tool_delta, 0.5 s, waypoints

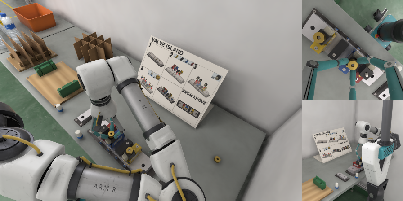R -141 587 341, 0 100 1, -86 -1 50, 24, tips 0 -18 199, 16 9 200, -15 9 200. Base. Camera 696, 2 75 66, 100 -2 0

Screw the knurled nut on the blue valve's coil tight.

R500500499500500499508t500496500i503502500m495502500 B500500500
